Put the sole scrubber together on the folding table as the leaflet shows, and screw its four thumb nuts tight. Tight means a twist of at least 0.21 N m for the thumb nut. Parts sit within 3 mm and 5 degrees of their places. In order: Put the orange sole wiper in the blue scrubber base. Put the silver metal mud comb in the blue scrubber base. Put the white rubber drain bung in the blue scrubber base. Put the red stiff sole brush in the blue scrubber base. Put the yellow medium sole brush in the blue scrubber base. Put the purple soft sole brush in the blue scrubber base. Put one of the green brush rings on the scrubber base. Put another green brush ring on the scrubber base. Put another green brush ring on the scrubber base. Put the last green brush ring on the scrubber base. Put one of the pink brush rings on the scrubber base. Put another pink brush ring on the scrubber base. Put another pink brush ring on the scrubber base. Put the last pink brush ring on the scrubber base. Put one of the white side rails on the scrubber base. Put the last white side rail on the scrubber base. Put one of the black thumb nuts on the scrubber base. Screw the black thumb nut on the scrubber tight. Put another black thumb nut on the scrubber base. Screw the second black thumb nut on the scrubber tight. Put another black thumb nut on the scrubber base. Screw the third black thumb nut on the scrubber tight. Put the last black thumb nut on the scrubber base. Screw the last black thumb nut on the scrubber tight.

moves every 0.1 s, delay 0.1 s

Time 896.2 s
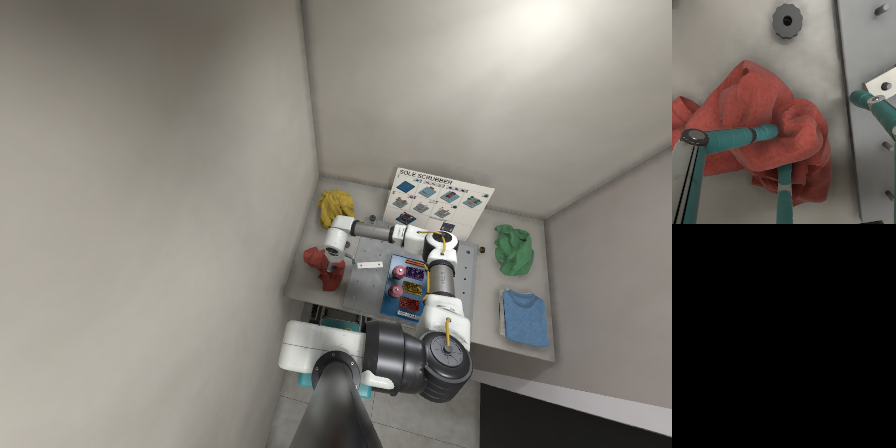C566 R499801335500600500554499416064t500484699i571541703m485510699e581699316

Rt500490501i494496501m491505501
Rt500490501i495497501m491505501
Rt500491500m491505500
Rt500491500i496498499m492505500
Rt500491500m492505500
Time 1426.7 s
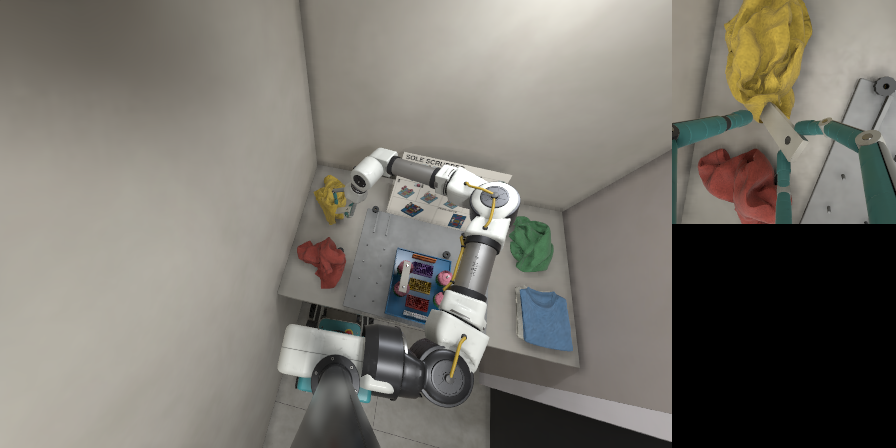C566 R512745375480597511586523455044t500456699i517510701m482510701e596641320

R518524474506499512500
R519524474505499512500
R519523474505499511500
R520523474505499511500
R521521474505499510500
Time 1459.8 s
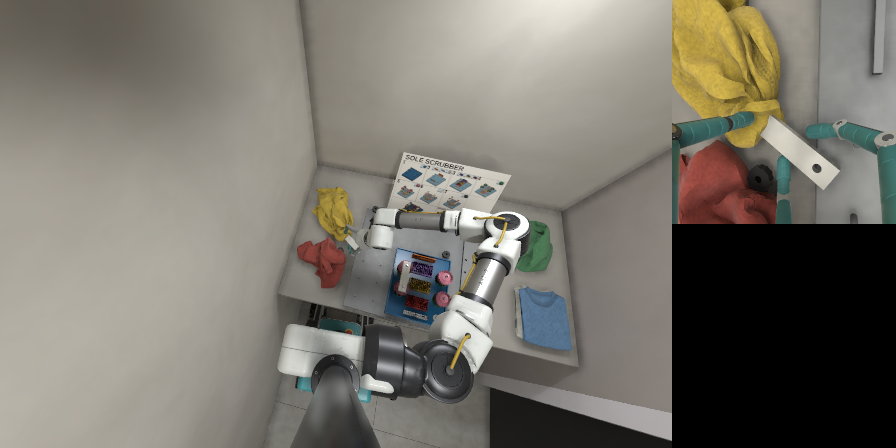C566 R518776354472591531562542434053t500458700i520520697m475514700e609659313

Ri505485503
Ri508490502
Ri504503500
Ri501508499
Ri498508499
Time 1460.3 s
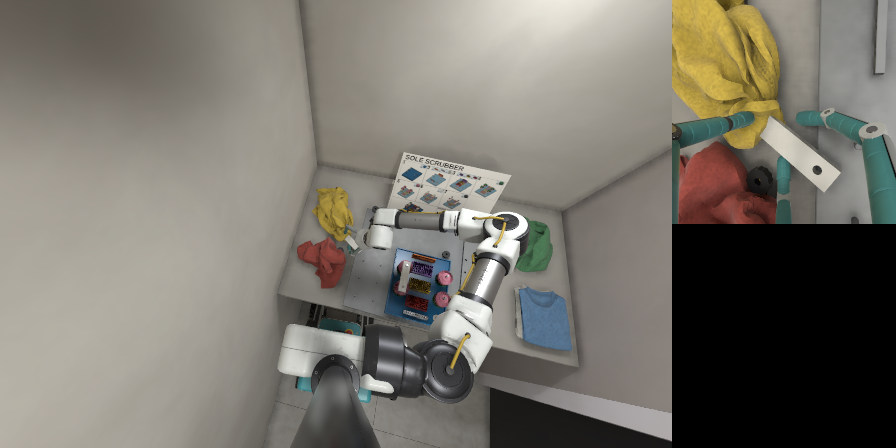C566 R517777354472591531562542434053t500458700i526508701m475514700e608660313

Ri499504499
Ri498501500m502499500
Ri489494500m512494500
Ri489494500
hold
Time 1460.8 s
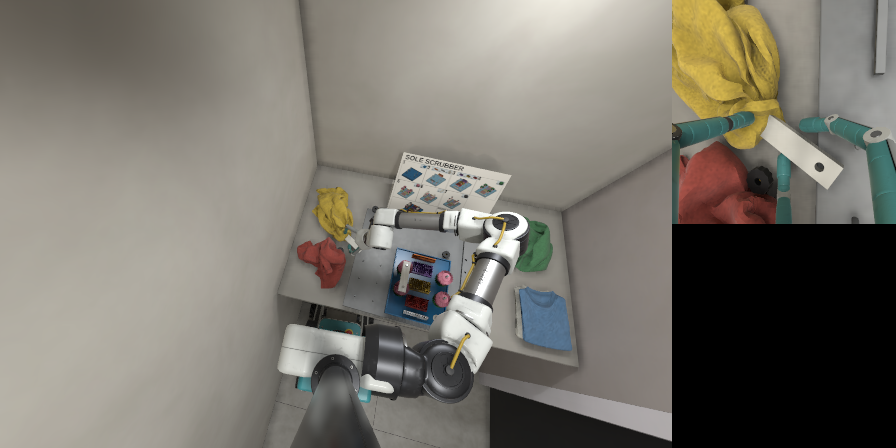C566 R517777354472591531562542434044t500458700i519510701m481510701e608660313

Ri490496498m509496498
Ri486496497m513494497
Ri481495495m518493495
Ri478496493m521494493
Ri477497493m523498493
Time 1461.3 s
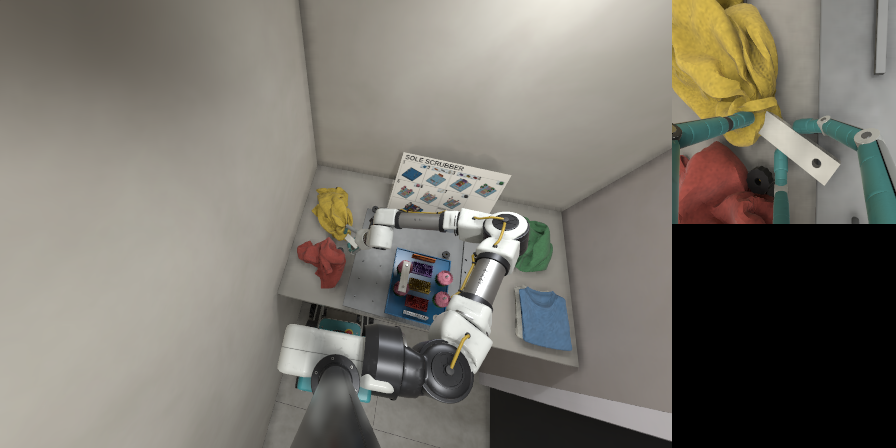C566 R517777354472591531562542434041t500458700i517507701m482506701e608660313

Ri476499493m525501493
hold
hold
hold
R500496500500499501500
R500493500500499502500
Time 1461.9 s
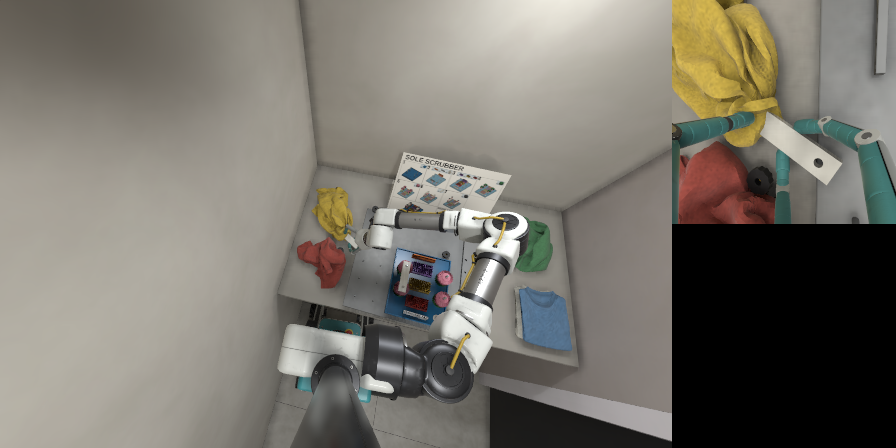C566 R517777354472591531562542434041t500458700i517509701m482509701e608660313

R502489500500498503500
R503488500500496504500
R505490499500493504500
R507493499500491503500
R508495499500490502500e513496490
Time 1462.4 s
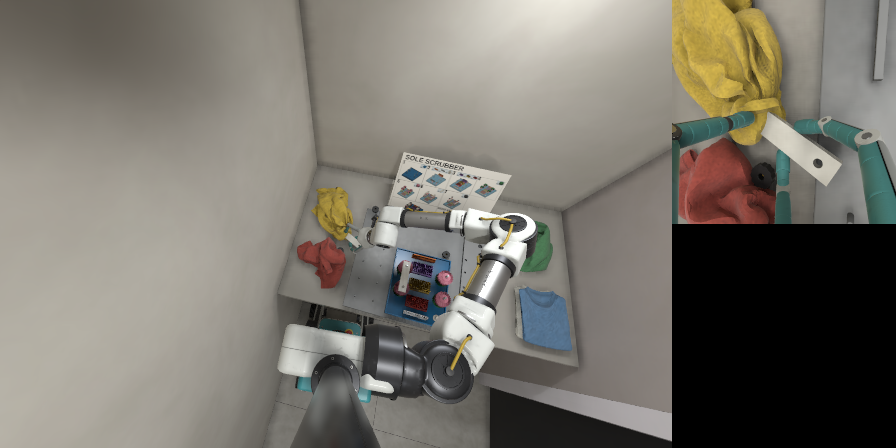C566 R518773354467590529563544436042t500458700i517509701m482509701e611657310

R508497499500489501500
R508499499501489501500e514505488
R508498500501489501500
R508499499501489501500
R507499499501489501500
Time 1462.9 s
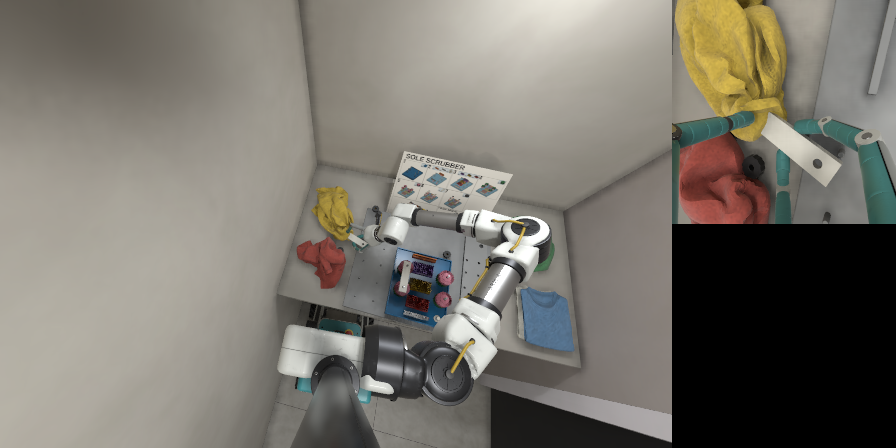C566 R521770353461589524572546447042t500458700i517509701m482509701e616654305

R507499500501489501500
R506499500501490501500
R505499499500492501500
R504499499500494501500
R503499499500495501500
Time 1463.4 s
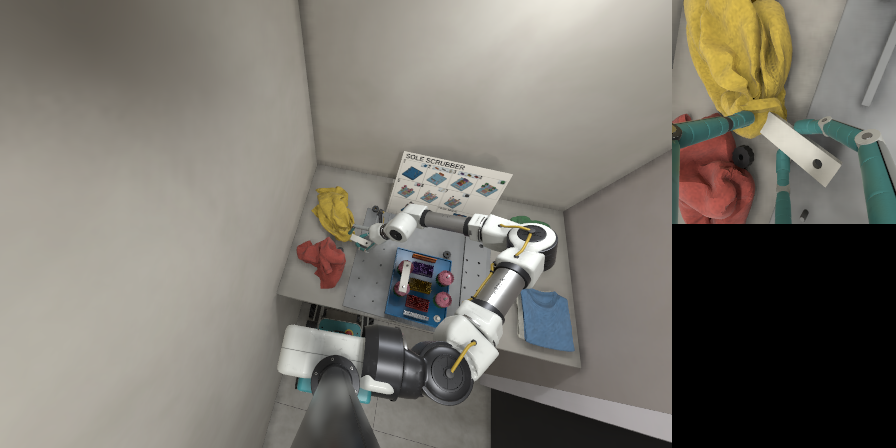C566 R523770353457588520577547458042t500458700i517509701m482509701e619656302

hold
R501500499
R500499499501499500500
hold
hold
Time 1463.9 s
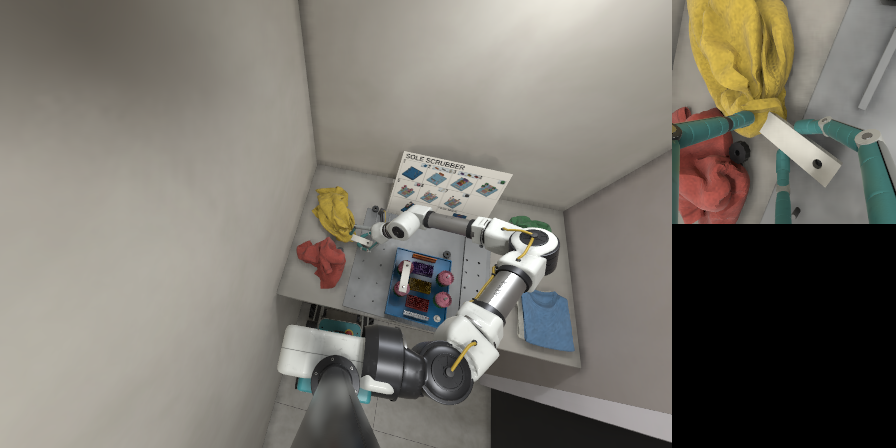C566 R524770353456588518579548461042t500458700i517509701m482509701e621658300

R499499499
hold
R499500499
R500501499500500501500
R500503499500500502500
R500505499500500503500
R500506498501500504500
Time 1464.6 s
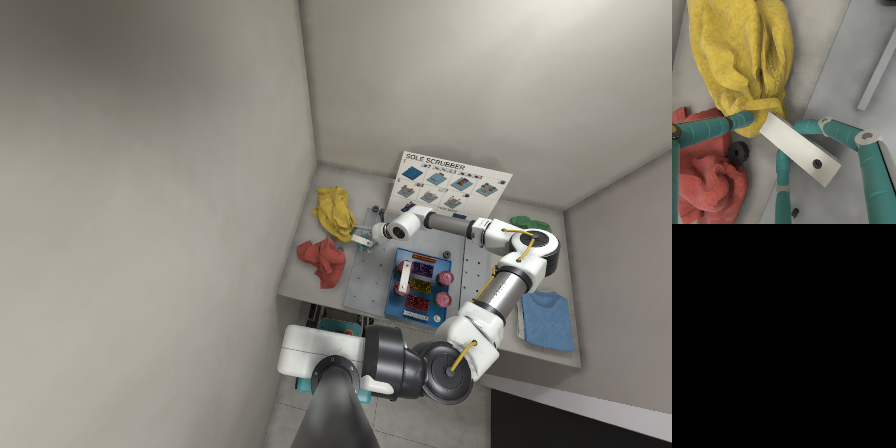C566 R525770353455587518579549462042t500458700i517509701m482509701e621659300

R500506499502500505500
R500505499502501505500
R501505498502501505500
R500503498502500504500
R500502498502500503500i481498495
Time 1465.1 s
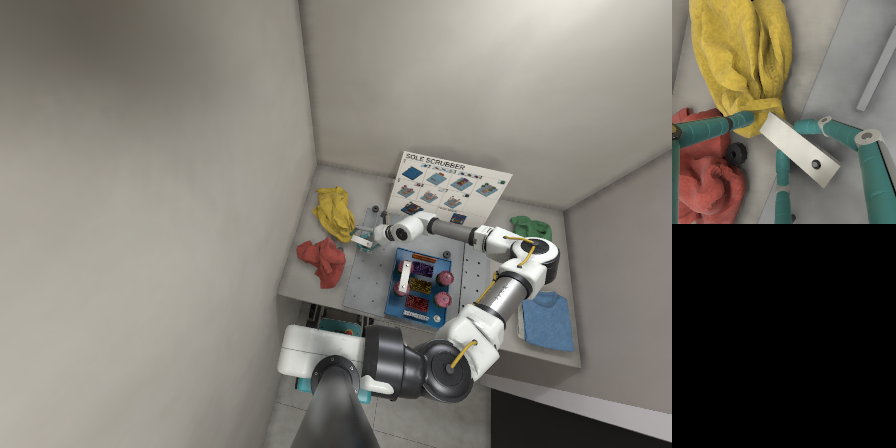C566 R525773354449584520575554462041t500458700i517509701m482509701e624664296

R500502498i482499495
hold
Ri482500496
Ri482501496
hold
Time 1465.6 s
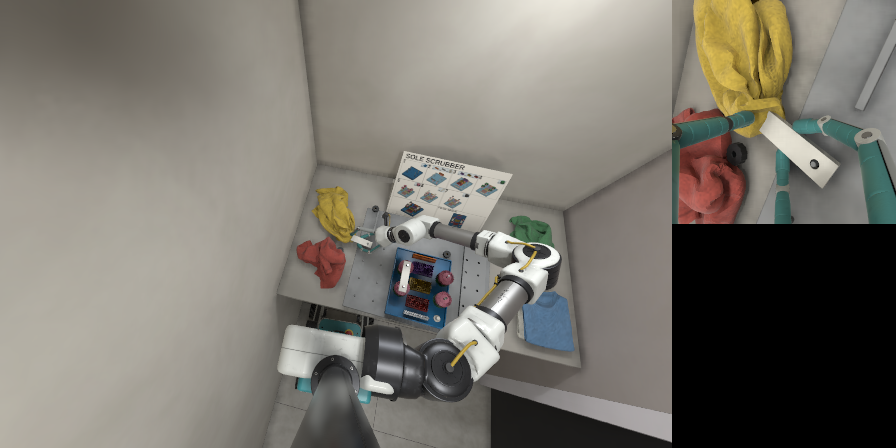C566 R525773354447582521573557463041t500458700i517508700m482508701e625666294

hold
R498501498
R497501498
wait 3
Ri507504500m496502500
Ri510506500m495503500
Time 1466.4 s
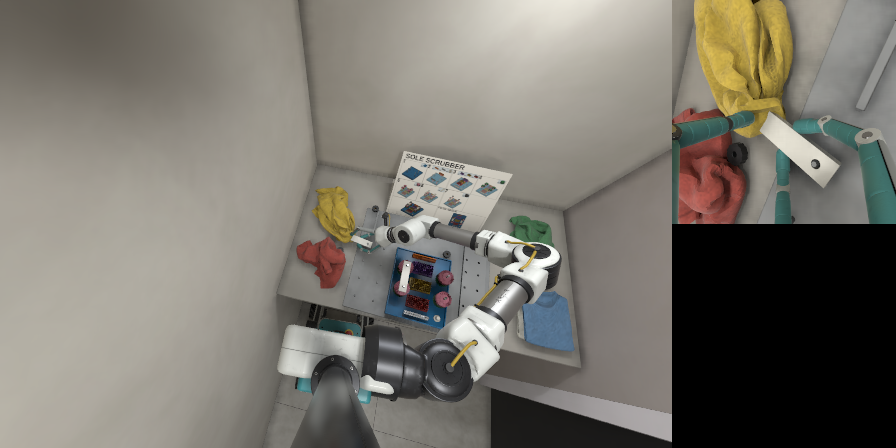C566 R525773354447582522573557463041t500458700i518508701m482509701e625666294

Ri512507500m493504500
Ri512509501m494504501
Ri511510503m496504502
Ri505509504m499503502
hold
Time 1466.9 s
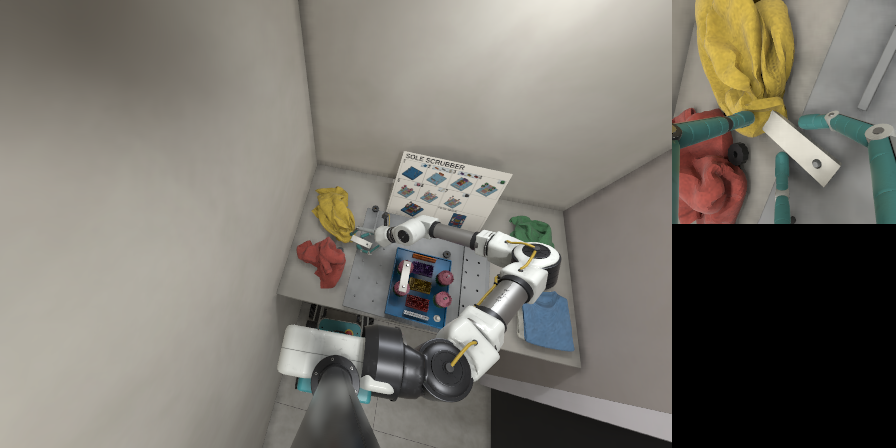C566 R524773354447582521573557463050t500458700i525510699m477511701e625666294

hold
Ri494499501m506498499
Ri491499501m509497498
Ri489499500m512496496
Ri492503500m509497497
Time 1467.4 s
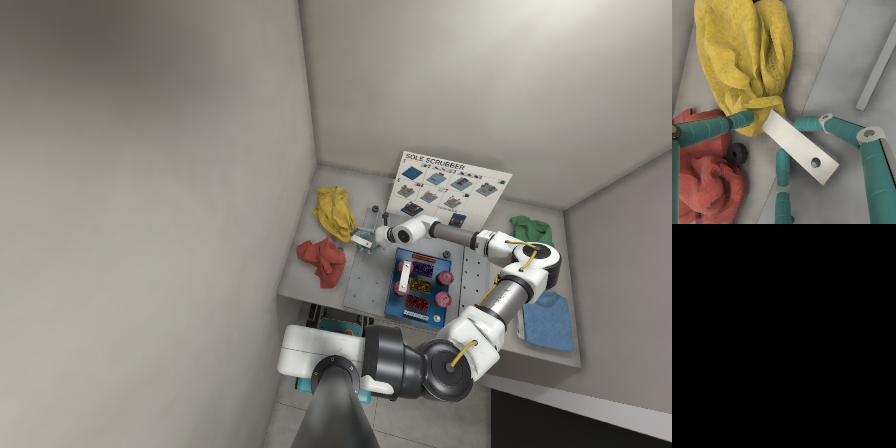C566 R525773354447582522574557463042t500458700i519507701m482509701e625666294

Ri495506500m507499498
Ri497509499m506500498
Ri499512499m504502499
Ri508512500m490508499
Ri512513501m490506499
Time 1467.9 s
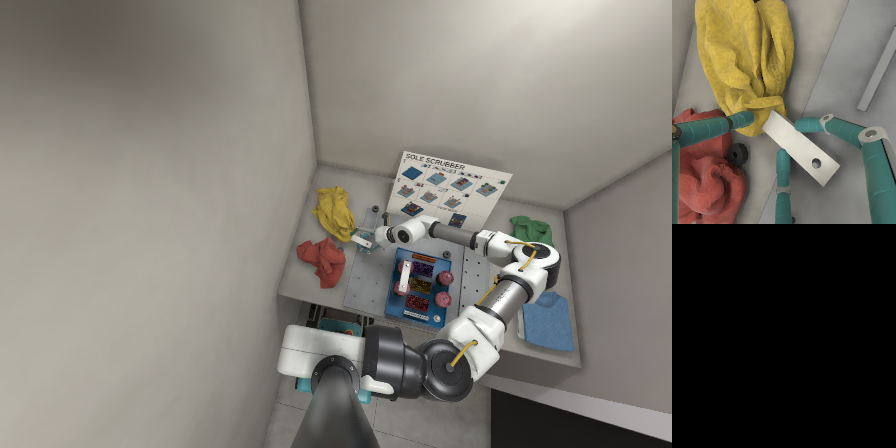C566 R524773354447582522573557463045t500458700i520510699m481511700e625666294

Ri516513503m488505499
Ri519511503m485506500
Ri518509503m486505501
Ri516507503m491503503
Ri510506503m502499503
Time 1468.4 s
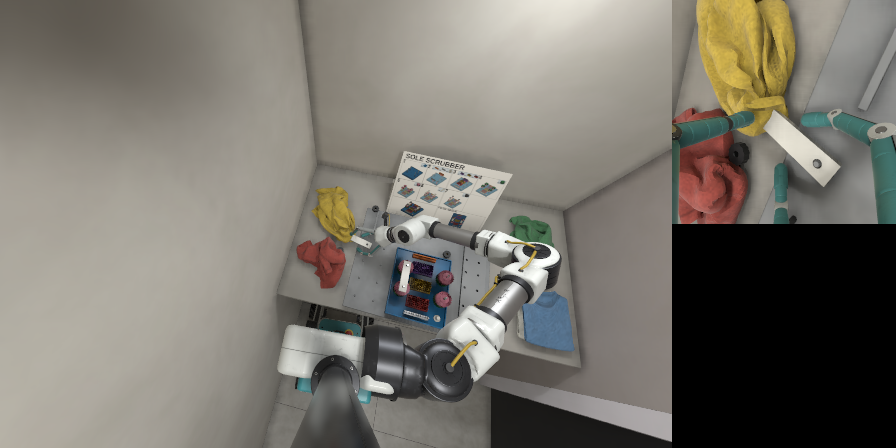C566 R524772354447582522573557463064t500458700i531511700m463516699e625666294

Ri504505503m509499503
Ri498506503m513501502
Ri493506503m518503500
Ri490507503m519504498
hold
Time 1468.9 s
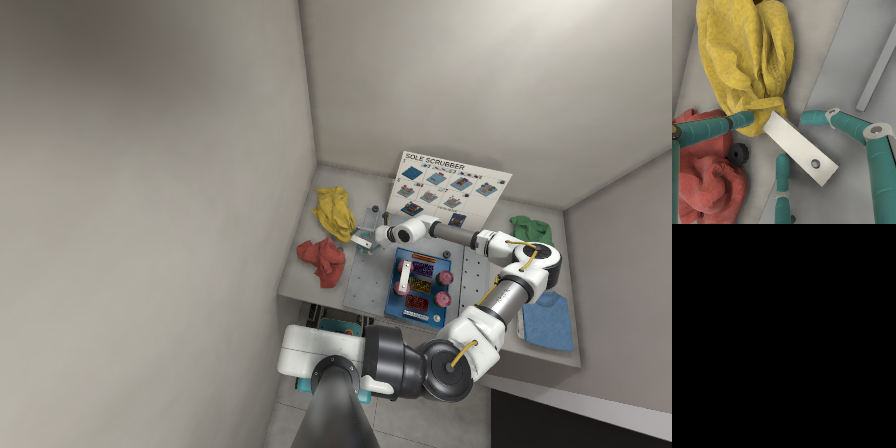C566 R525772354447582522573557463050t500458700i527509702m481514701e625665294

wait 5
R498502497
R498501497
R498499497i504503498m484499500
R498498496i507505497m482493499
Rm483493498
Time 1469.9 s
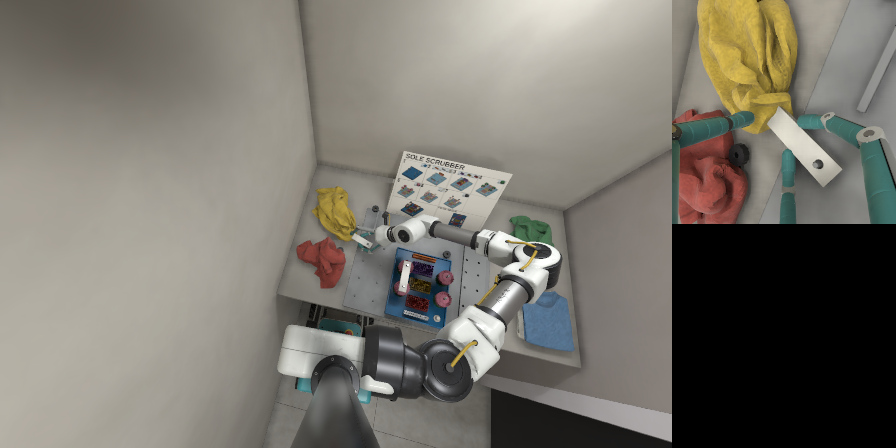C566 R525772354447582522574557463050t500458700i524510702m478514701e625665294

R498496498i508504498m495500500
Ri503501500m503505501
Ri498499501m505505501
Ri495500501m505503500
hold
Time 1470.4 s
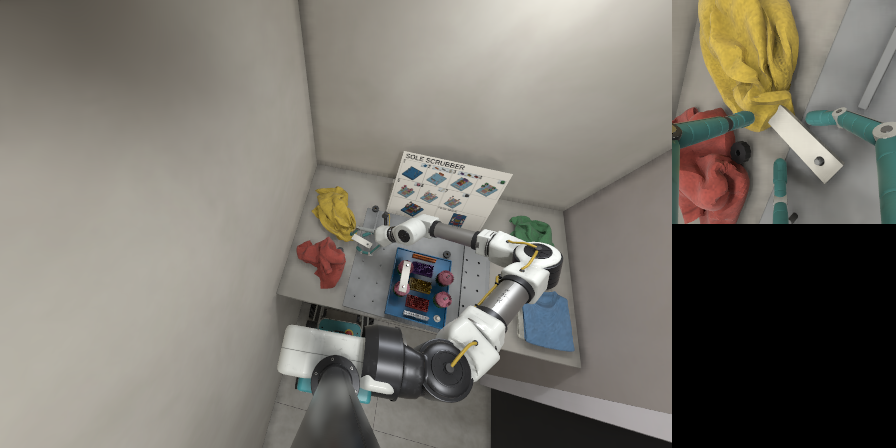C566 R524772353447582521574557463059t500458700i531514700m471514700e625665294

Ri497502499m501501499
Rm501501499
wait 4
R498499499
hold
hold
R498496499
R498494499
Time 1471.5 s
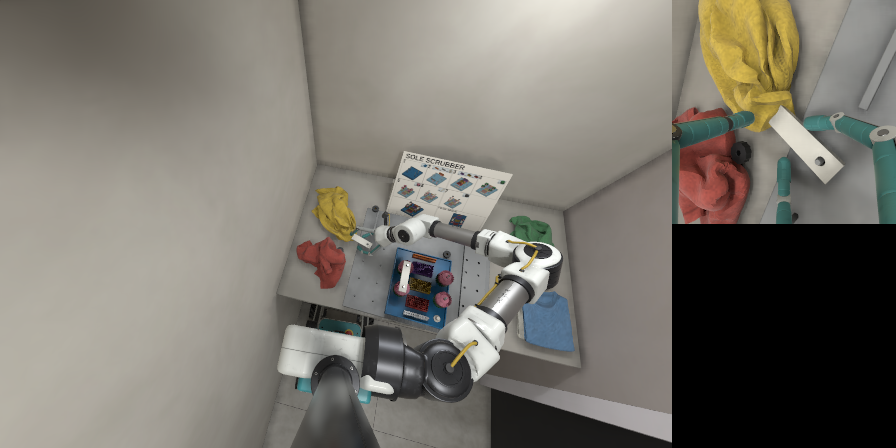C566 R524771353447582521574557463056t500458700i527515699m473515699e625665294

R498490499
R499488499
R499486500
R499486499
R498487499
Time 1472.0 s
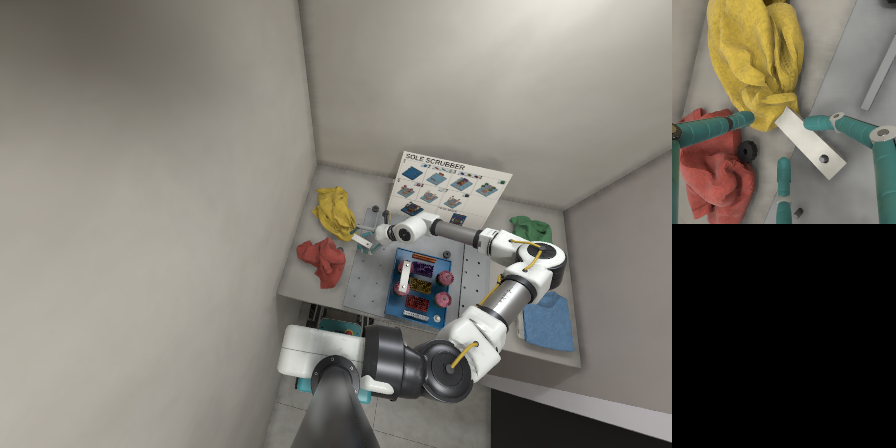C566 R524767353447582521574557463056t500458700i527515699m473515699e626662293

R498489499
R499491499
R499493499
R499495499
hold
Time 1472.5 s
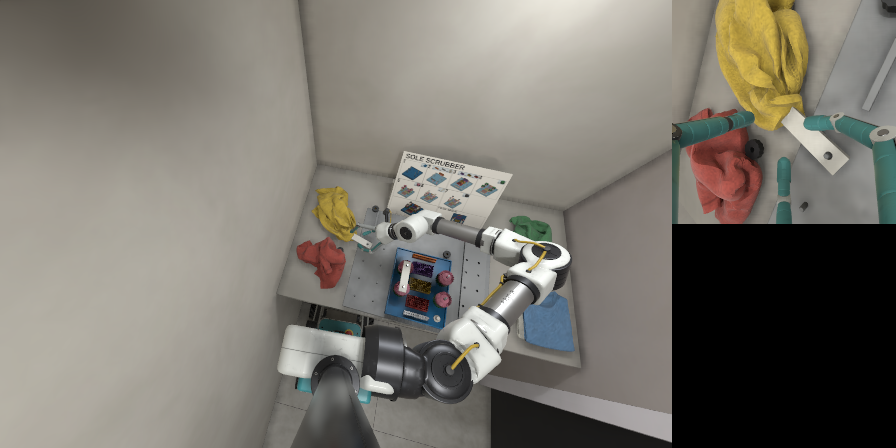C566 R524764353447582521574557463056t500458700i527515699m473515699e627661293

hold
hold
R497498500498503499500
R495498502497506498500e493489510
R492497503495510496500
R490496505493513494500
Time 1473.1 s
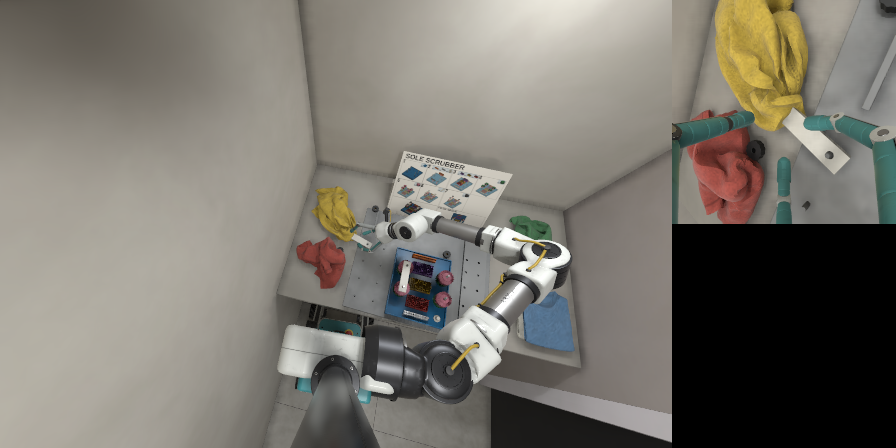C566 R524764354449583521573555459056t500458700i527515699m473515699e624658296

R489495506492516493500e479480525
R488494507491518492500e479486524
R488494508491520491500
R488494508490521491500
R488494509490521491500
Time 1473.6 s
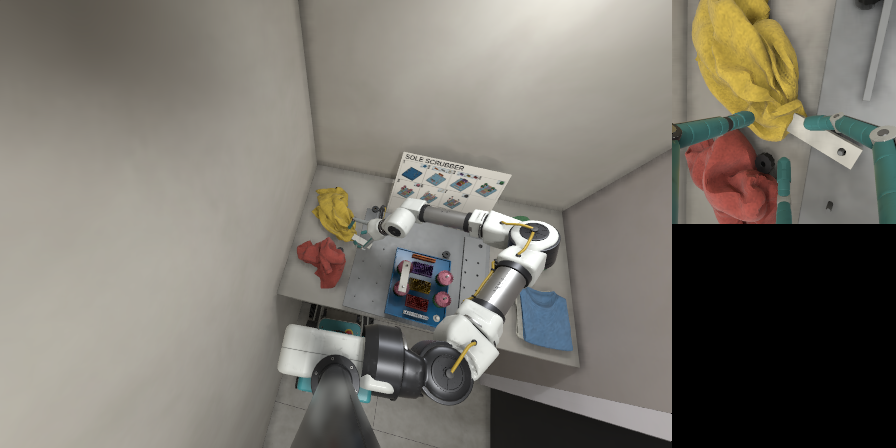C566 R521764356460589521567544440056t500458700i527515699m473515699e617653305

R488494509490521491500
R488495509490520491500
R488494509490520491500
R488495509490520491500
R488495509490520491500
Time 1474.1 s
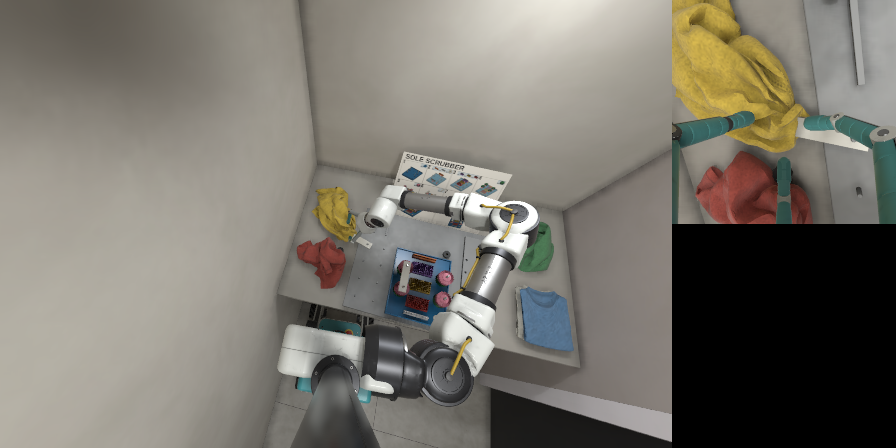C566 R519763359477596517550527418056t500458700i527515699m473515699e605648315

R488496509490520491500
R489495509490520491500
R489495509491521492500
R489495509491521492500
R489496509493522494500
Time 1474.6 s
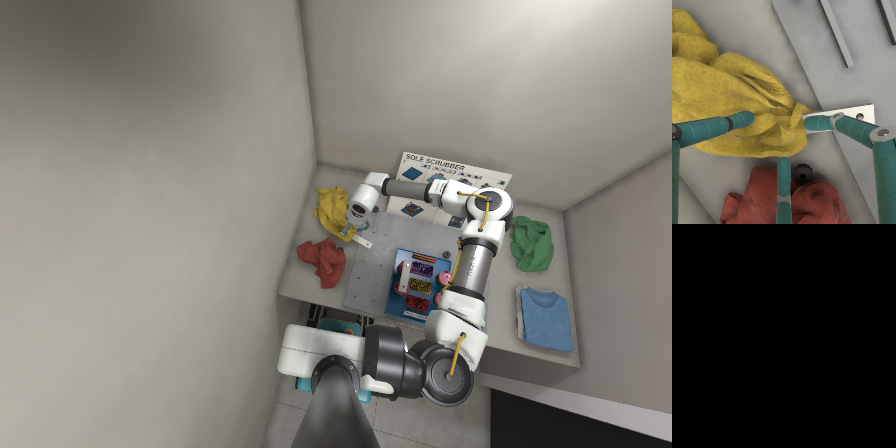C566 R516761362492599507527509404056t500458700i527515699m473515699e592646323

R490497508494522495500e475500510
R493498506496523497500
R495499505497524498500
R497501503498524499500
R497500503499524499500
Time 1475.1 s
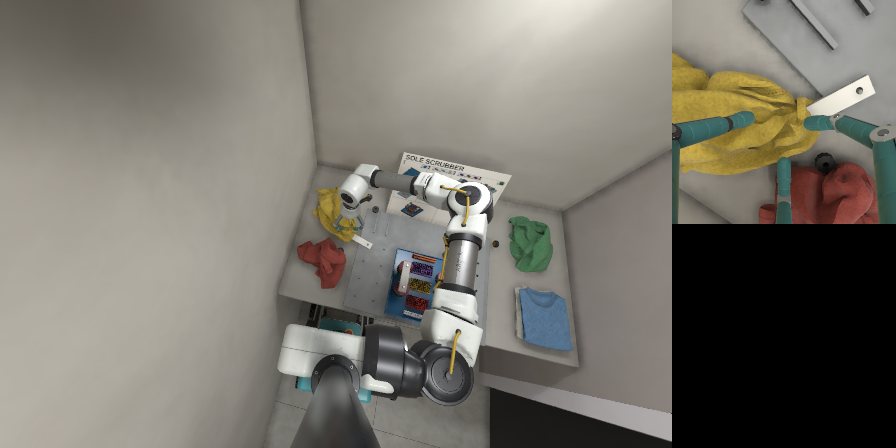C566 R514762365500600500496500400056t500458700i527515699m473515699e583647327

R497500503500524499500
R497500503501524500500
R498500503501524500500
R498500503500524500500
R498499503500524500500
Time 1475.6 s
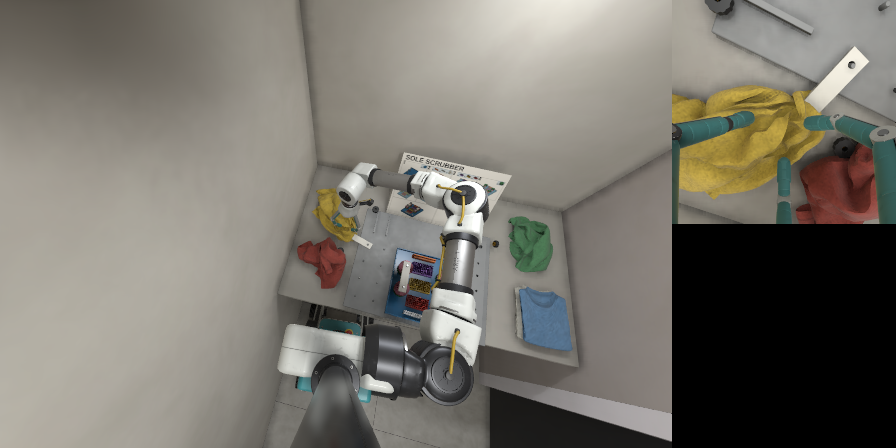C566 R513763366500600499463499407056t500458700i527515699m473515699e581648328

R497500503500524500500
R497500503500524500500
R497500504500524500500e494498502
R497500503500522500500
R497499503500520500500
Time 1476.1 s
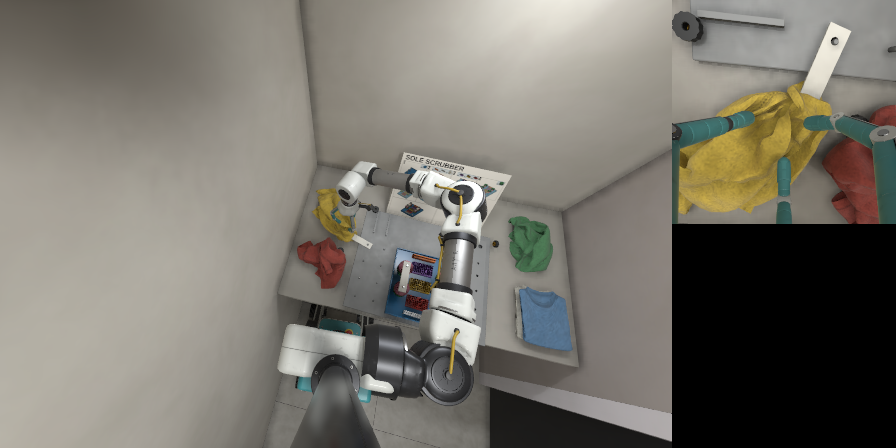C566 R512763367500600499431499427056t500458700i527515699m473515699e579647328

R497499501500517500500
R498500501500514500500
R498500500500511500500
R498499500500508499500
R499499500
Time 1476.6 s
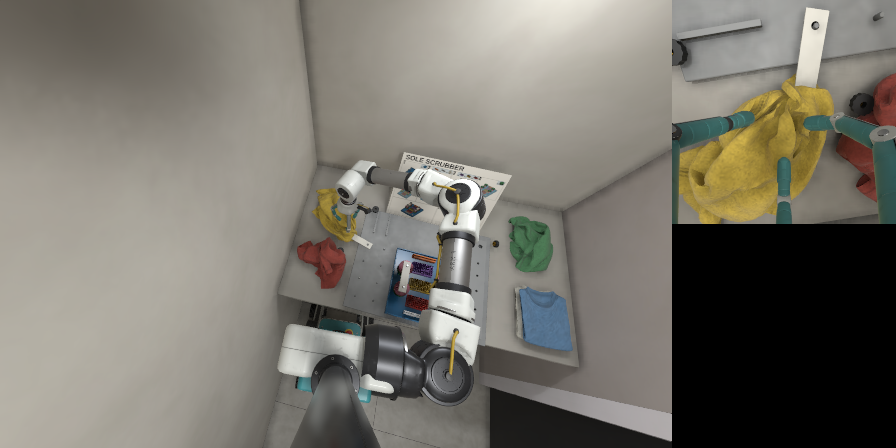C566 R511763368499600499417499444056t500458700i527515699m473515699e578647329

hold
R499499499500501500500
R499499499
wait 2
Rt500509500i502501500m498501500
hold
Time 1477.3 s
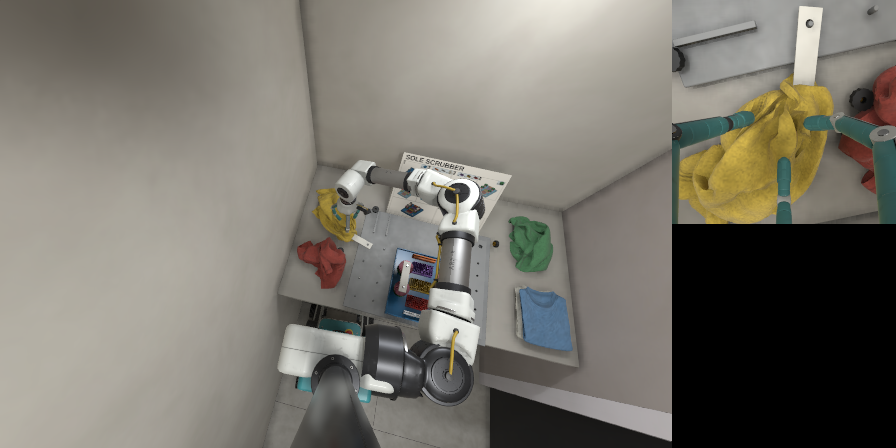C566 R511763368500600499416499446056t500458700i527515699m473515699e577647329

Ri502501500m498501500
hold
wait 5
R500499500501497500500
R500499500501493500500
R501499500500488500500
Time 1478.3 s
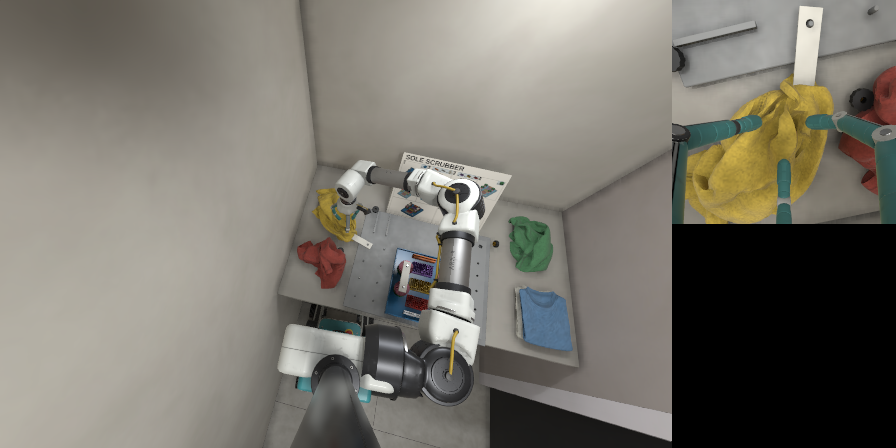C566 R512763368500600499416499446054t500466700i529517699m471517699e577647329

R501500500500485500500
R502500501500482500500
R502500502500479500500
R502500502500478500500
R502500502500477500500
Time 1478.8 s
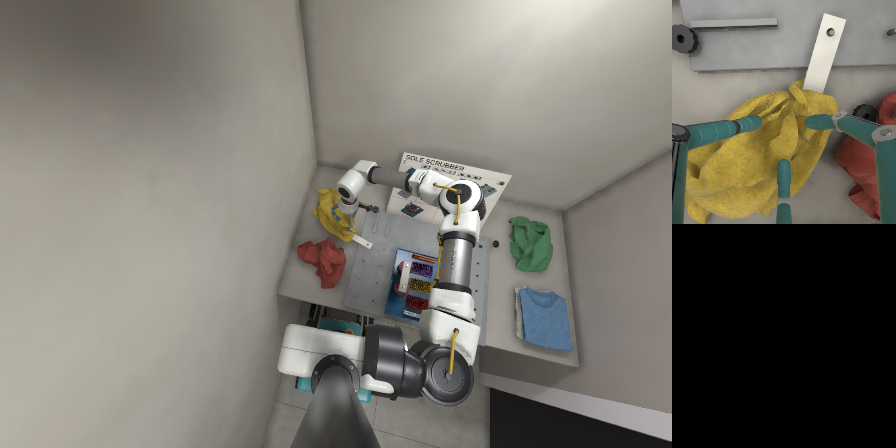C566 R513763369500600499429499430054t500466700i529517699m471517699e579647328

R502500501500477500500
R502499501500477500500
R502500501500477500500
R503500501500477500500
R503500501501477500500
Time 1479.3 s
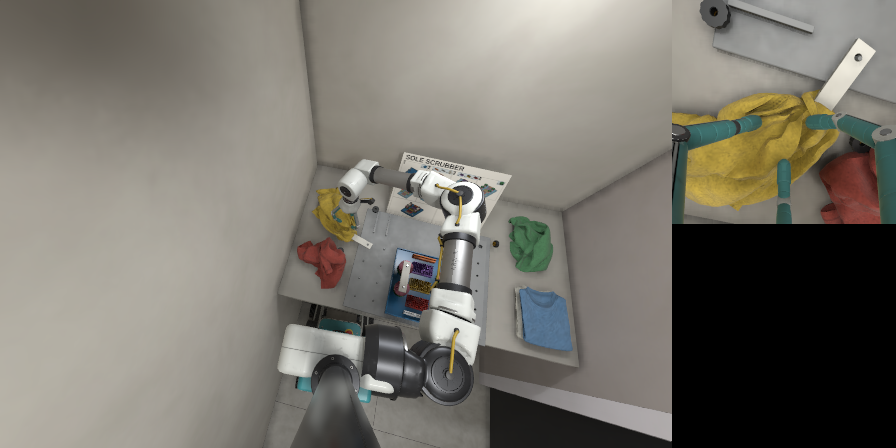C566 R514763370500600499455499411054t500466700i529517699m471517699e580649328

R503500501501478500500
R503500500500478500500
R503500500500477499500
R503500501500477499500
R503500501500477500500
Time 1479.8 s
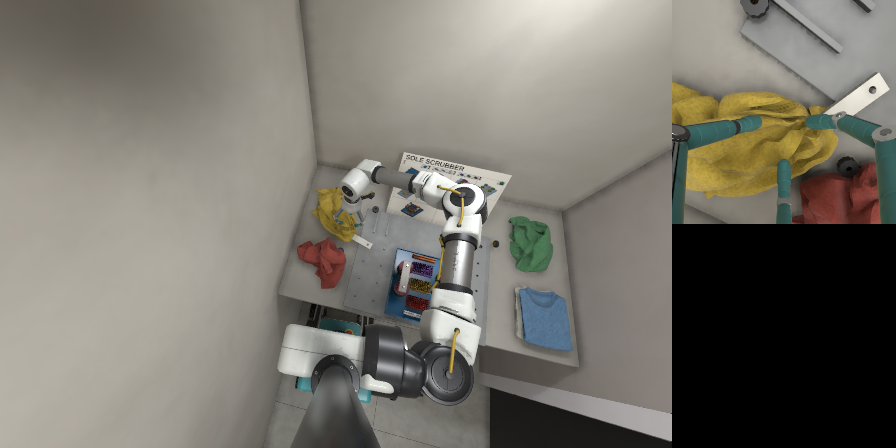C566 R516764371500600499489499401054t500466700i529517699m471517699e581651328

R503503501500478500500
R503506501500480500500
R502511501500485500500
R500515500
R500516499500496500500
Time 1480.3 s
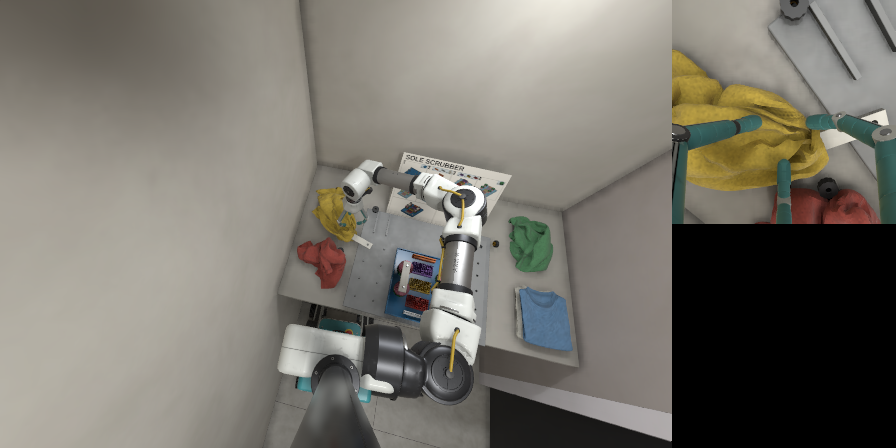C566 R517766373500600499516499401054t500466700i529517699m471517699e582654327

R499515499
R499512500
R499510500e496504501
hold
hold
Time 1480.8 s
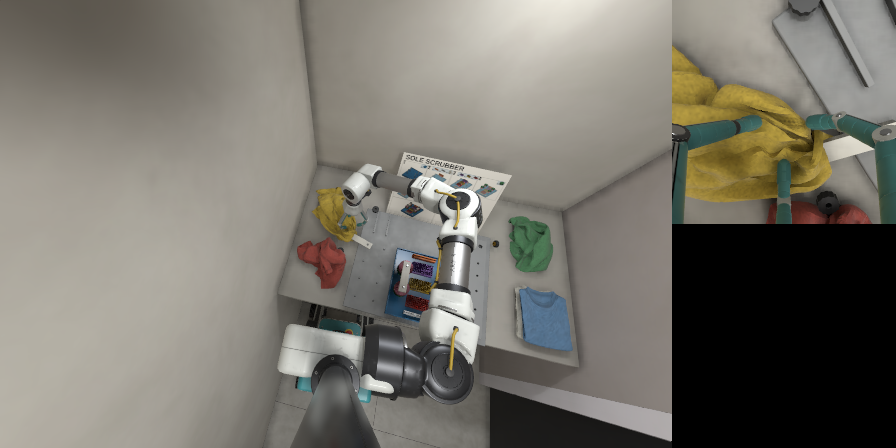C566 R517772373500600499518499402054t500467700i529517699m471516699e580656328

R499500499
hold
hold
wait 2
R499499499500500501500
R499500500498500502500
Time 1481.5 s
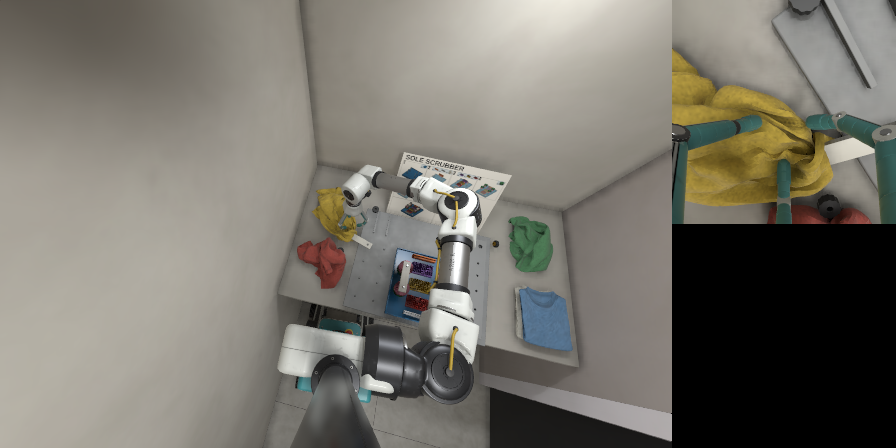C566 R518773373500600499518499402054t500467700i529517699m471516699e580656328

R500500500497500504500
R500501501496500505500
R501501502495500507500
R501502503494500508500
R501502502494500507500
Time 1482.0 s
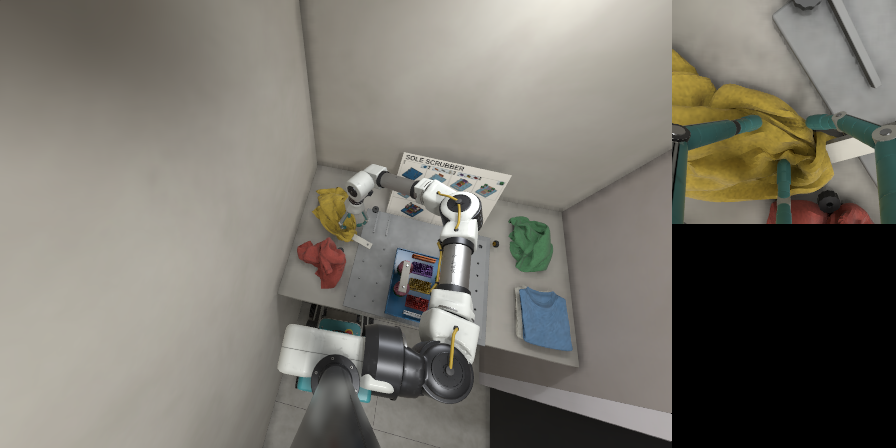C566 R517774373493599493518494402054t500467700i529517699m471516699e583660326

R501502502494500507500
R500501501495500506500
R500501501496500505500
R500500501497500503500
R499501500498500502500
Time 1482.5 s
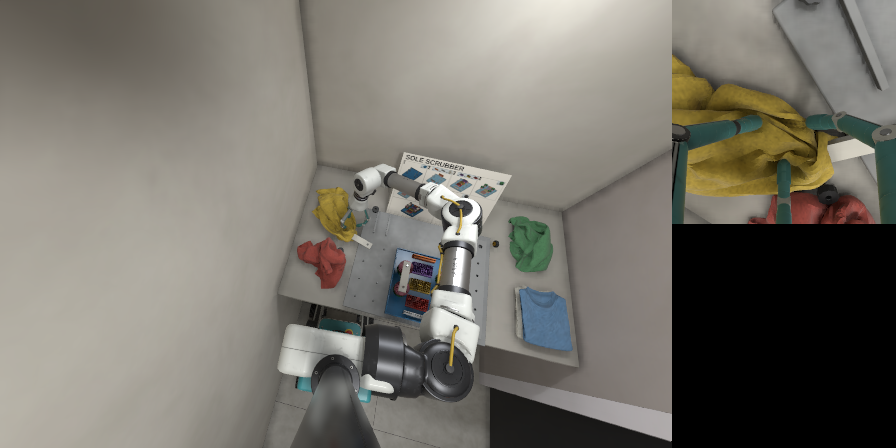C566 R517775373485598486519489402054t500467700i529517699m471516699e585665325

R499500500
hold
hold
hold
Rt500513500i489493500m512493500
Rt500516499i481489496m519489496
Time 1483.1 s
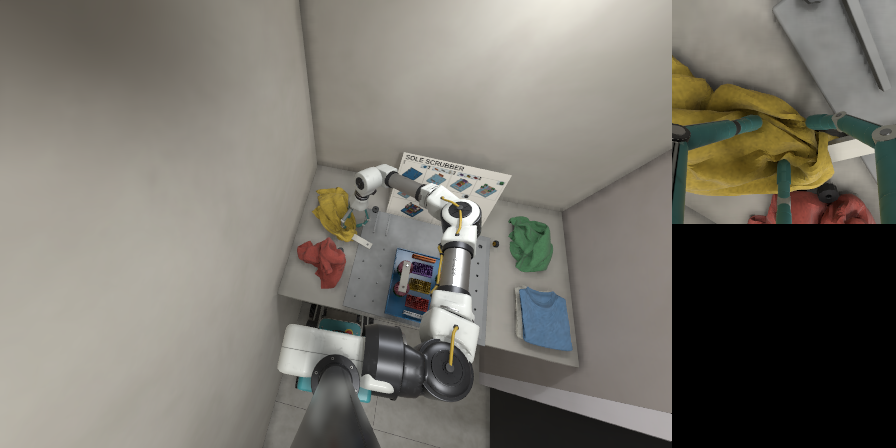C566 R517775373484598485519488403049t500469700i527515700m473515699e585666325

Rt500516499i481489496m519489496
Rt500517498i481490495m518490495
Rt500516498i484491496m516491496
Rt500516497i486492496m514492496
Rt500514497
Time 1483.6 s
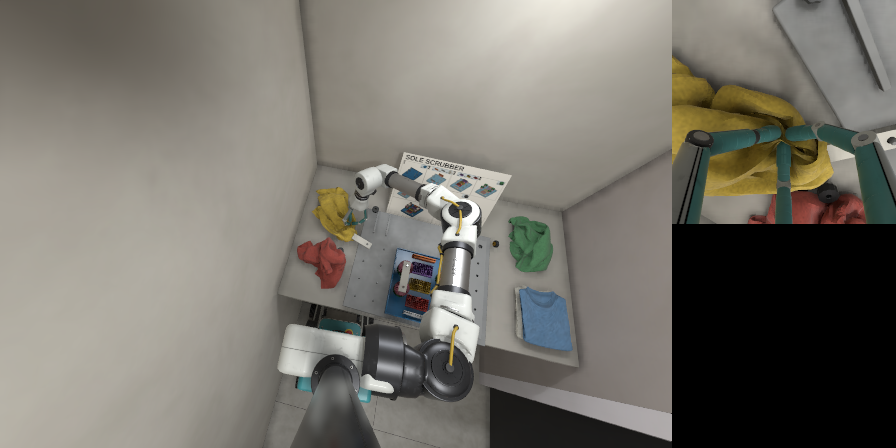C566 R517775373484598485519488403005t500490699i508504697m492504697e585666325

hold
hold
hold
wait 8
R498499498501498500500
R496498497502495500500
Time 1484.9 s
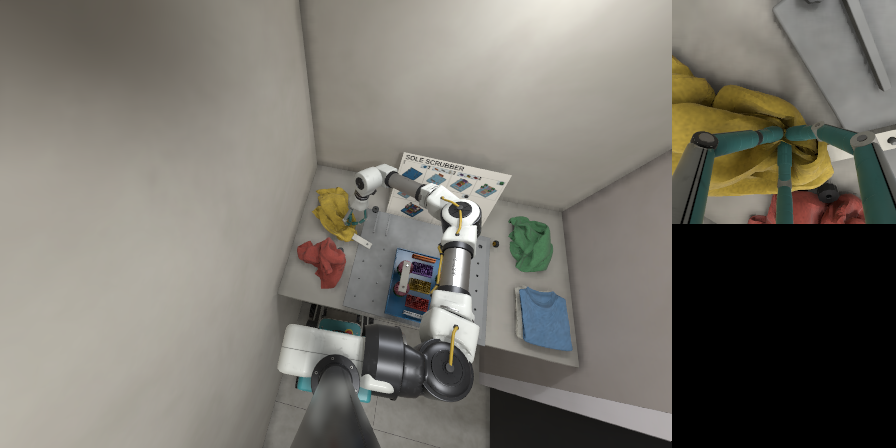C566 R517775373484598485519488403004t500492700i508505697m492505697e585666325

R493498495504491500500
R491498494506487500500
R489498492507485499500
R489499492508483499500
R488499491509482499500
